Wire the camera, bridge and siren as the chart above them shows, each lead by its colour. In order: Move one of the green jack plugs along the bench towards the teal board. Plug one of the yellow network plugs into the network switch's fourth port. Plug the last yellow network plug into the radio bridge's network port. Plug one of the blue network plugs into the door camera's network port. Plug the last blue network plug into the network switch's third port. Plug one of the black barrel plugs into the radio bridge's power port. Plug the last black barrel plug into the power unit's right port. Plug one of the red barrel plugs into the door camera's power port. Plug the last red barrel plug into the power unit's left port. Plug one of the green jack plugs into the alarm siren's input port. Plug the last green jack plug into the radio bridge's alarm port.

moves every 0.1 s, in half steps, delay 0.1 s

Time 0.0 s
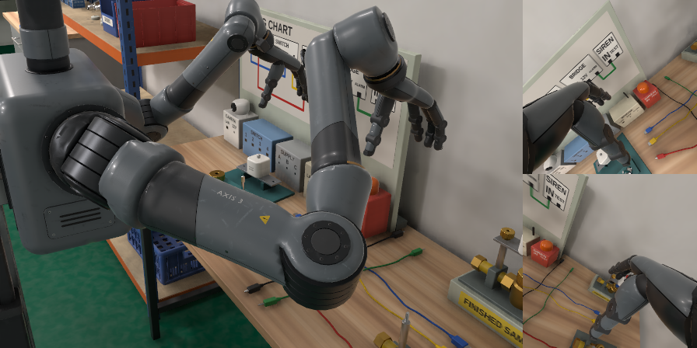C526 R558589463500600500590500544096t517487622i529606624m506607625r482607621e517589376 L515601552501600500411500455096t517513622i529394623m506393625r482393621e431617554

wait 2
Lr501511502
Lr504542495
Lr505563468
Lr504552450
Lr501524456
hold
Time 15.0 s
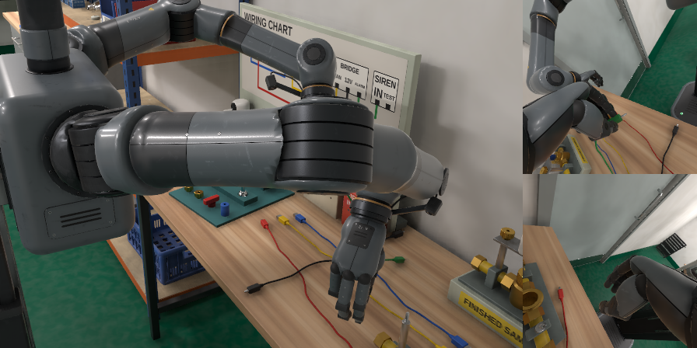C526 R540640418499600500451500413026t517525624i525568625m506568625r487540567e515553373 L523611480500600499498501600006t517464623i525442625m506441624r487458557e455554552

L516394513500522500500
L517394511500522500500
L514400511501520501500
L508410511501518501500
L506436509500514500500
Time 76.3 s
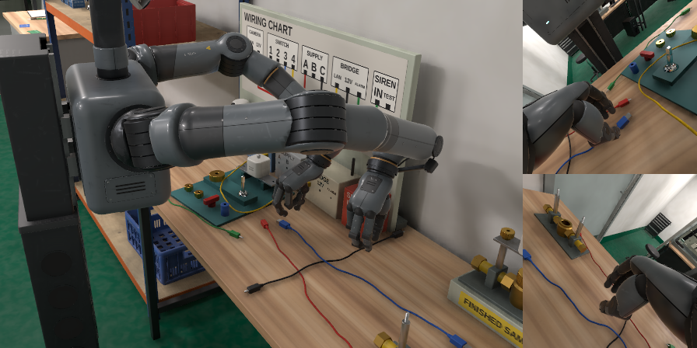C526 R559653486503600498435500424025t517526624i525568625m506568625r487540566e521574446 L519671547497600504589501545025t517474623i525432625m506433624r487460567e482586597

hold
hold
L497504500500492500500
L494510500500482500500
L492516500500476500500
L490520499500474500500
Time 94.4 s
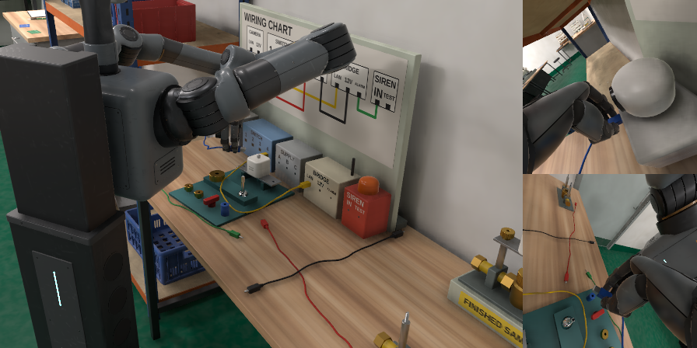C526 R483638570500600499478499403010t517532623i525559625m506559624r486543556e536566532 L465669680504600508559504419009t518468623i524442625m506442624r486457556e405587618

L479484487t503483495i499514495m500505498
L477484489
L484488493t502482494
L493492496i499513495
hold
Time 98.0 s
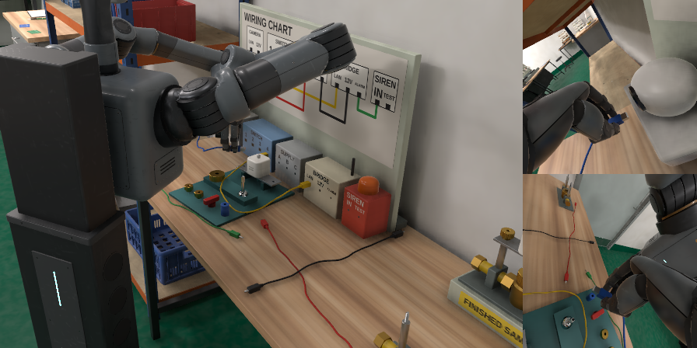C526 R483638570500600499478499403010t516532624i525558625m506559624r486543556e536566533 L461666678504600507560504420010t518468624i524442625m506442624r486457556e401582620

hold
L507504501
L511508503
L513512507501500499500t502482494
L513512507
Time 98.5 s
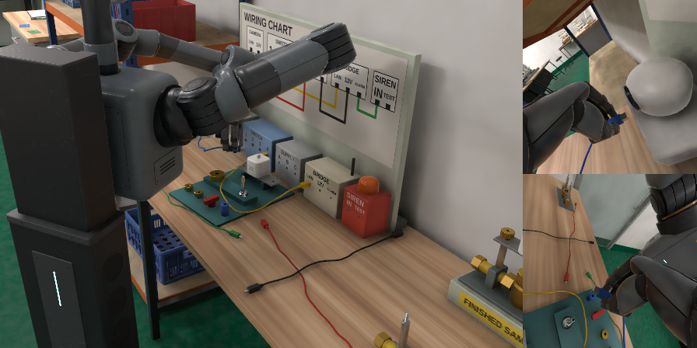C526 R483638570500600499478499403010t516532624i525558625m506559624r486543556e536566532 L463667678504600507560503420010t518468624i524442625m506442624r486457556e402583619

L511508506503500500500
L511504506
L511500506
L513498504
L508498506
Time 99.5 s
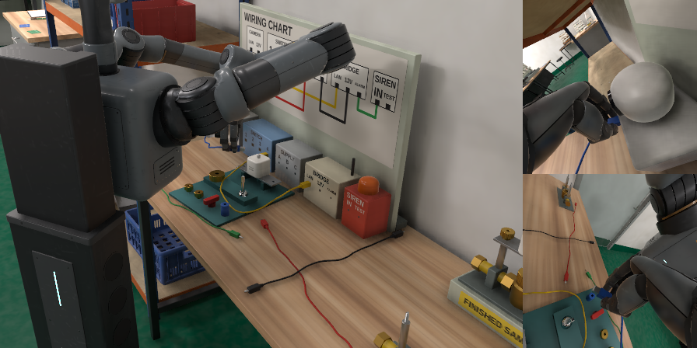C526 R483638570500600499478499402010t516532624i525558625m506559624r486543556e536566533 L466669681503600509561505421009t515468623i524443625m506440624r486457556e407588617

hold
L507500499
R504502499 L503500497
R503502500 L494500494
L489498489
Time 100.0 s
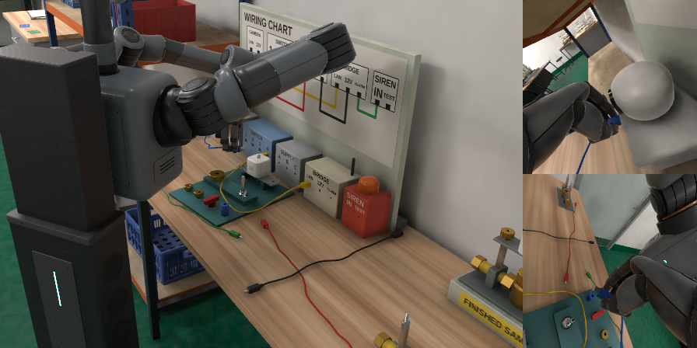C526 R483638570500600499478499403010t516532624i525558625m506559624r486543556e536566532 L466669680504600509560505420009t516467623i524442625m506441624r486457556e407587618

L483492489t505476491
R497498500 L477486491t504483494i499513494m500505497
L477486494
L483488494i499513495m500505498
Rt504519494m500493497 L492492497t504482494
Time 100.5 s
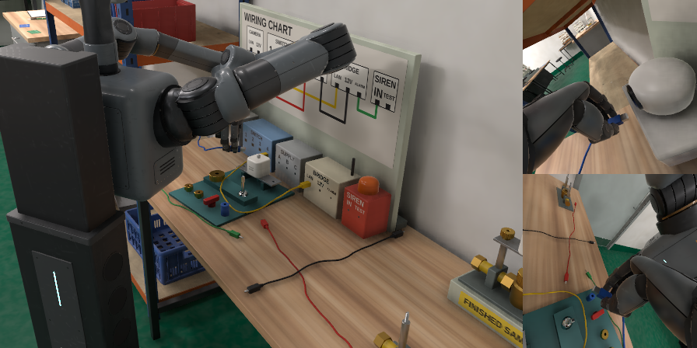C526 R483638570500600499477499403010t516532624i525558625m506559624r486543556e536566532 L461666678504600509560505420010t517468624i524442625m506441624r486457556e402582620

L497496500
hold
L501500499
L501500499
R501500499 L501500499
L503500500
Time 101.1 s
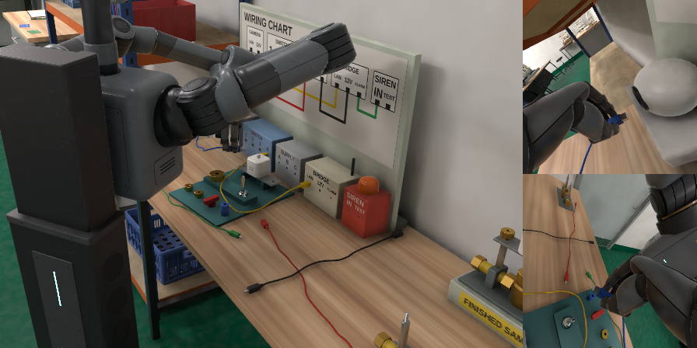C526 R483638570500600499478499403010t517532624i525558625m506559624r486543556e536566533 L461666678504600509560504420010t517468623i524442625m506441624r486457556e400581620

L506504503500498500500
L508510506499496501500
L513518507499494501500
L516518507499494501500
L516512507t503482494
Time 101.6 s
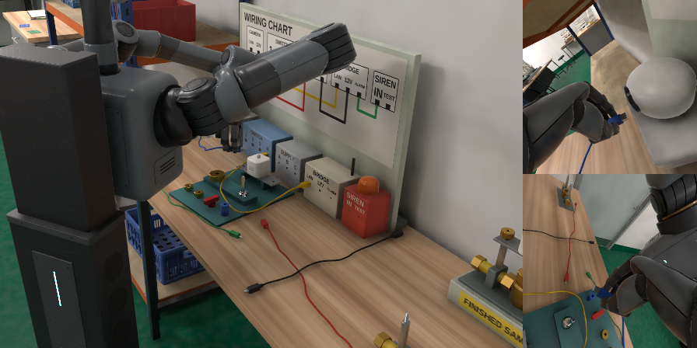C526 R483638570500600499478499403010t517532624i525559625m506559624r486543556e536566532 L463668679503600508563504422010t517468623i524442625m506441624r486457556e404585619

L516502507
L513500507
L511500506
L511500506m500506497
L513500504t504480493i499515494m500508496
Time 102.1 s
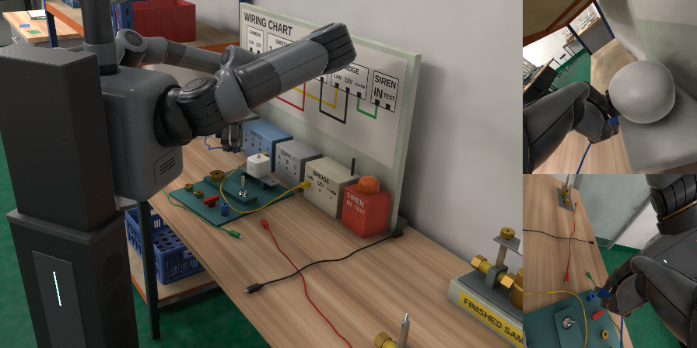C526 R483638570500600500478499403010t517532624i525559625m506559624r486543556e536566532 L466669681502600507564504423010t516468623i524442625m506441624r486457556e409589617

Lt506477492i499516494m500510496
Lt506476491i499517493m500511495
R503500500 L511500500t507476491
hold
Rt502519494
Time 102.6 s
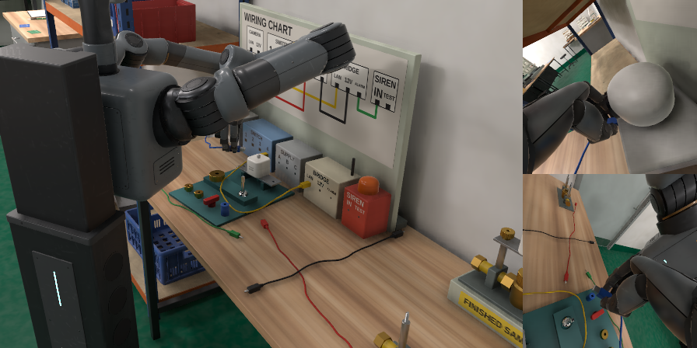C526 R483638570500600499478499402010t517532624i525559625m506559624r486543556e536566533 L466669681502600507564505423009t515467623i524442625m506440624r486457556e410590616

L510498499
L506498497
L500498494
L492496491
L484490490
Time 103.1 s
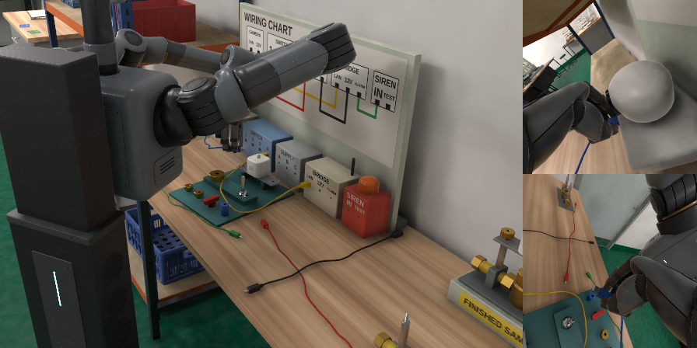C526 R483638570500600499478499403010t517532624i525558625m506559624r486543556e536566532 L466669680502600508564504423009t516467623i524442625m506441624r486457556e409589617

L482484490t505481494i499515494m500507497
R496500501e497492503 L482482490500498500500t504483495i499514495m500505498
L486486491
L492492494
hold
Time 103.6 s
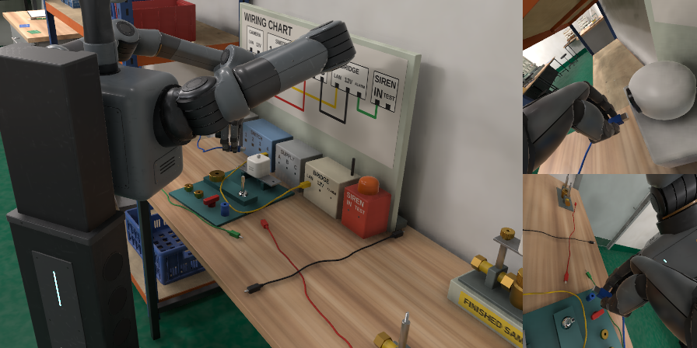C526 R483638570500600499478499403010t516532624i525558625m506559624r486543556e536565533 L462666678503600508564504423010t518468624i524442625m506442624r486457556e403583619

hold
hold
L504504501499502499500
R501498499 L507508504500502497500
L513512507501502496500
L516512507501504496500
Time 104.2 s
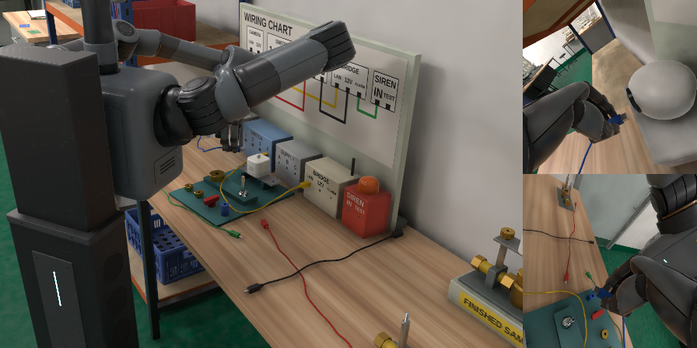C526 R483638570500600499478499403010t516532624i525558625m506559624r486543556e536565533 L462666678504600508564504423010t518468624i524442625m506442624r486457556e403583619

L514508506
L510504507
L510500507
L510500504
L510500504t503481493i499514494
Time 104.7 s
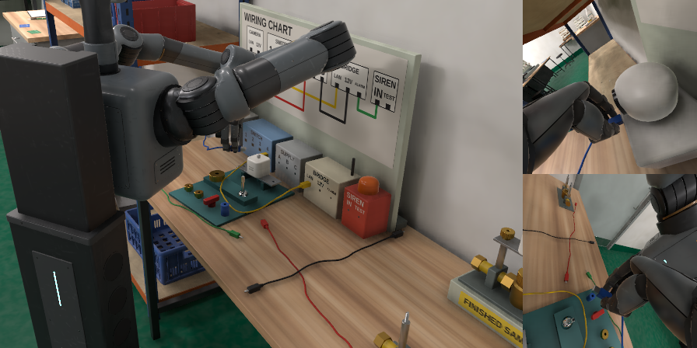C526 R483638570500600499478499403010t516532624i525558625m506559624r486543556e536565532 L466668680505600508563503422010t518468624i524442625m506442624r486457556e406587618

L511500506t503478492i499515493m500506497
Lt504476491i499516493m500508497
Lt505475490i499517493m500509496
R503502500
hold
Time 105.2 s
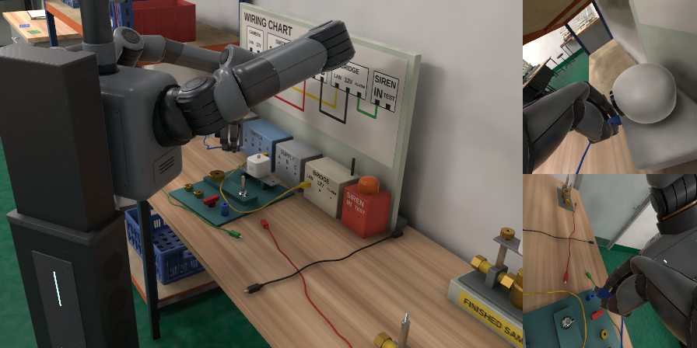C526 R483638570500600500478500402010t516532624i525558625m506559624r486543556e536565533 L466669680505600508563503422009t516468623i524442625m506441624r486457556e407588617

hold
L507498501
L503500500
L496500499
L492498494
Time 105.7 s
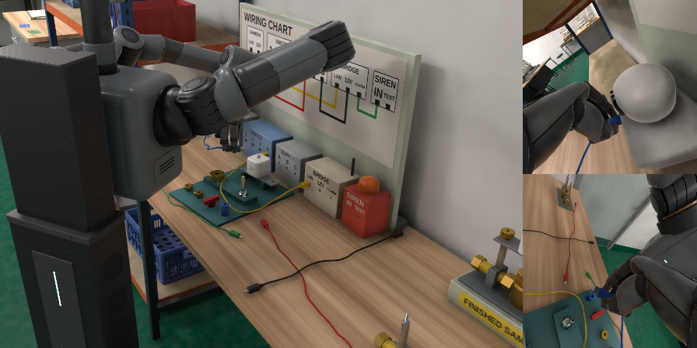C526 R483638570500600499478499403010t516532624i525558625m506559624r486543556e536565532 L466668680505600508563503422009t517467623i524442625m506441624r486457556e407587618

L484492490
R499500501 L477486491t504483495i499515495m500506498
L477486494t504484495i499514495m500505498
L484492496
L493498499
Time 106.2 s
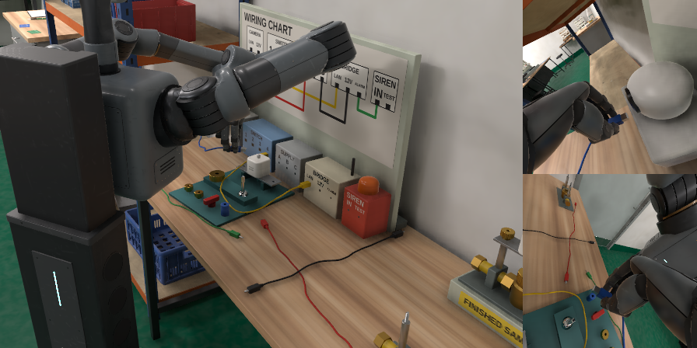C526 R483638570500600499477499403010t516532624i525558625m506559624r486543556e536565532 L462666678506599508562503422010t518468624i524442625m506442624r486457556e401582620

L499500499
hold
L501498499
R499498499
hold
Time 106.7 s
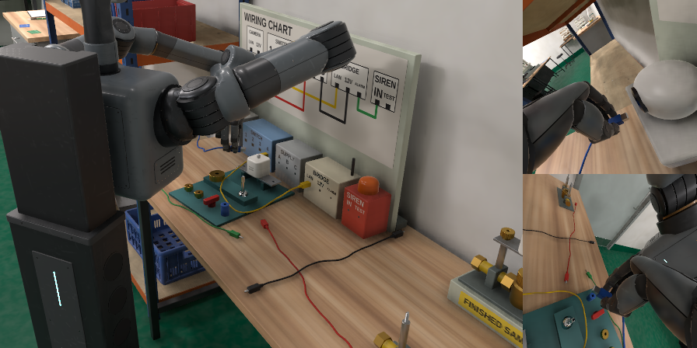C526 R483638570500600499478499403010t516532624i525558625m506559624r486543556e536565533 L461666678506600508562503422010t518468624i524442625m506442624r486457556e400582620

L501500499t502482494
R501500499
L503502500
L506506503501500501500
L508510503
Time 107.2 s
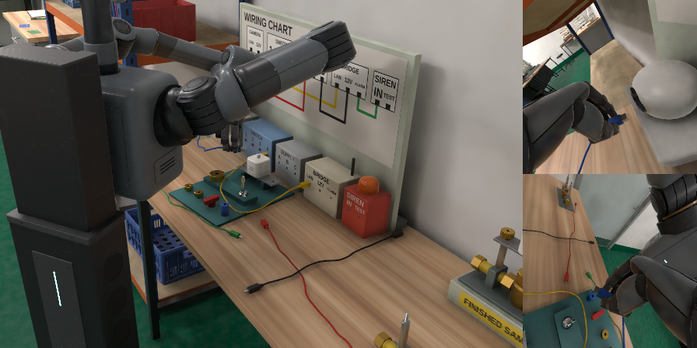C526 R483638570500600499478499403010t516532624i525558625m506559624r486543556e536565532 L462666678505600508562503422010t517468623i524442625m506441624r486457556e401582620

L510516504501498501500
L511516506501498501500
L510508507
L507500507
L506498503
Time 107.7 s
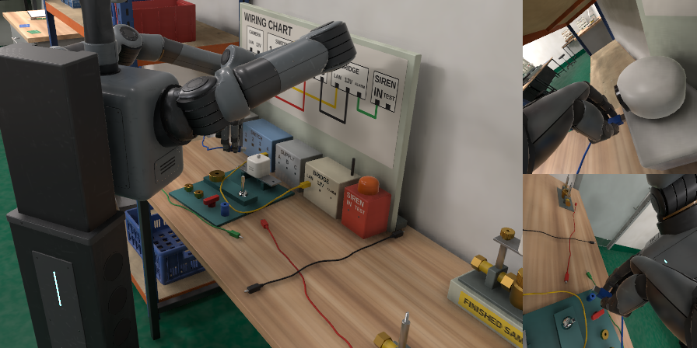C526 R484638570500600499478499403010t516532624i525558625m506559624r486543556e536565532 L464669680504600509563505423010t517468623i524442625m506441624r486457556e405586618

L504500501
hold
hold
hold
L497498503
hold
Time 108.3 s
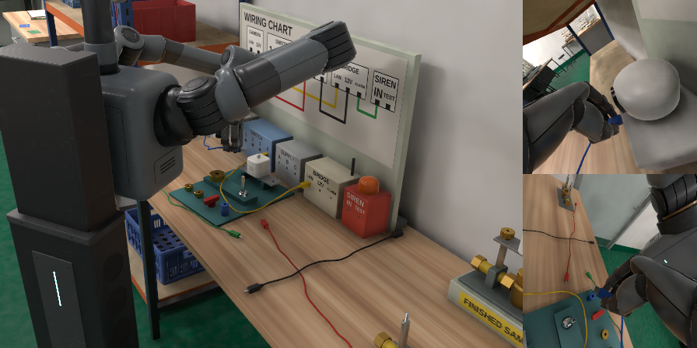C526 R484638570500600499478499403010t516532624i525558625m506559624r486543556e536565532 L465669680504599509563505423010t517468623i524442625m506441624r486457556e406587618

L499500504
L501500504
L506500503
L507500504
L507500504
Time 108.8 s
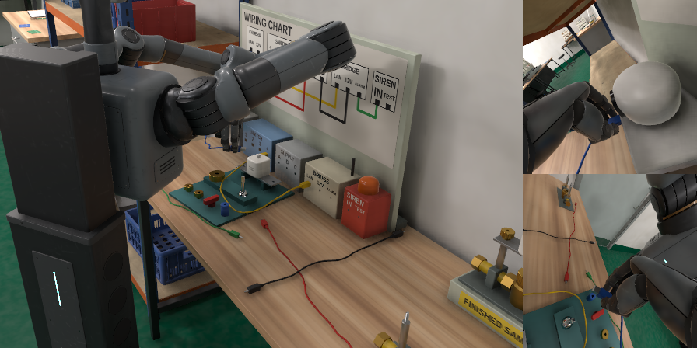C526 R483638570500600499478499403010t516532624i525558625m506559624r486543556e536565532 L465669681504599509563504423010t517468623i524442625m506441624r486457556e407588618

L507500501
Lt503482494i499514494m500506497
L504500501t504479493i499516493m500507497
Lt504477491i499517492m500508496
Lt504475491m500509496
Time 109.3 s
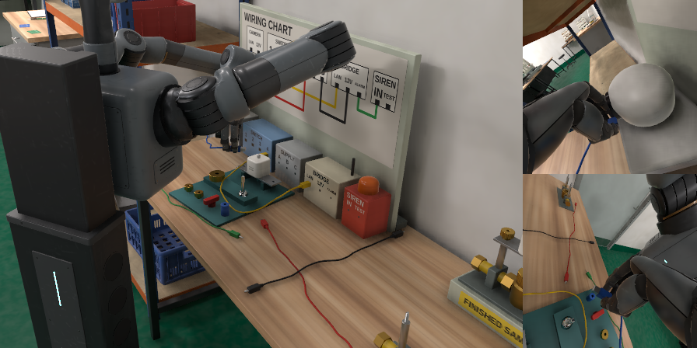C526 R483638570500600499478499403010t516532624i525558625m506559624r486543556e536565532 L466669682504600509563505423009t516468623i524443625m506441624r486457556e408589617

L503498500
Lt505476491
hold
R500500500
Lt505474490i499518492
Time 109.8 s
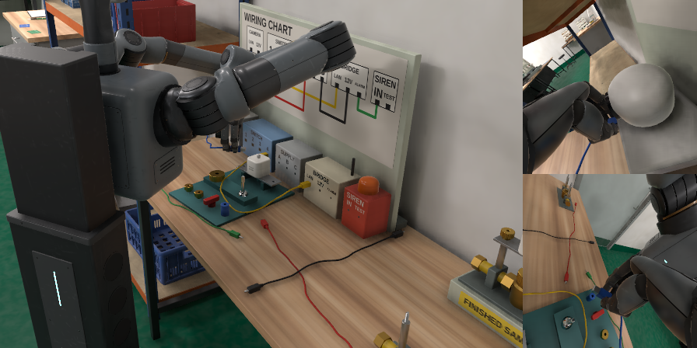C526 R483638570500600499478499403010t516532624i525558625m506559624r486543556e536565532 L466669682504600509563505423009t516468623i524443625m506442624r486457556e408589617

L507500501503502497500t507463482i498524489m500515493
L514500503504502496500t507461480i498525488m500516492
L517498506504504493500
L520498506504504493500i498526487m500517491
L520498506503504494500
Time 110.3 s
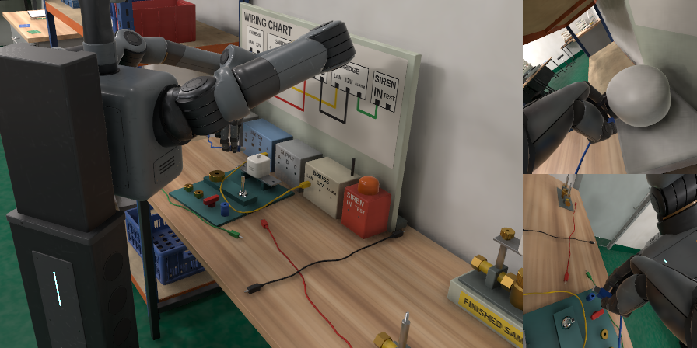C526 R483638570500600500478499403010t516532624i525558625m506559624r486543556e536565533 L467670682506599511563505422008t516467623i524442625m506441624r486457556e408589617

hold
L520498503t507461479i498523489m500518490
L520498503
R506502500
hold
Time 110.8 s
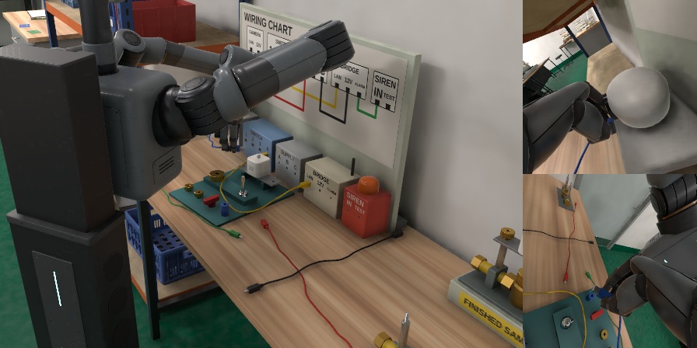C526 R483638570500600500478500402010t516532624i525558625m506559624r486543556e536565533 L468669683508599512562505422008t514466623i524442625m506441624r486457556e408589617

L514498503t505473489i499516494m500513494
L504500501500502500500t501494498i500504499m500503499
L497500500500500500500t500501500i500499500m500499500
R503500503 L494500500t499501500
R500500503 L496500499500502500500t499501500i500499500m500498500
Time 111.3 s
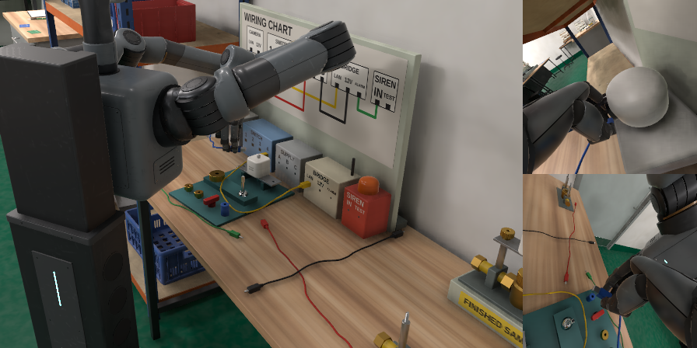C526 R484638570500600500477499403010t516532624i525558625m506559624r486543556e536565532 L468669682507599512562505422011t515468623i525441626m506440624r486457556e408589617

R496500501 L496502499497508500500t500502500i500498500m500497500
L496504499494514500500t501506500i501492499m500493500r500501502
L496504499493516499500t502507500i501491499m500493500r500502506
L499504499494514500500t502504500i501494499m500497500r500503507
Lt501501500i500498500r500502506
